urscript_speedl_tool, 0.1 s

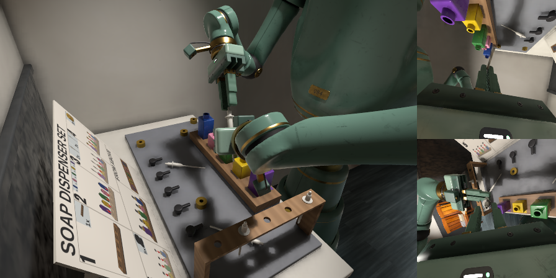R 58 226 511, 11 71 -70, -35 69 64, 24. L 66 284 451, -13 50 86, -99 0 -15, 3. Base. Camera 493, 2 54 84, 100 -4 0

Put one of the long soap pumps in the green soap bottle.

speedl(in_tool([0.002, -0.004, 0.049, 0.00, 0.00, 0.00]), a=5) # right
rq_move(200) # right
speedl(in_tool([0.000, 0.000, 0.000, 0.00, 0.00, 0.00]), a=5) # left
rq_move(254) # left
set_base([0.000, 0.000, 0.00])
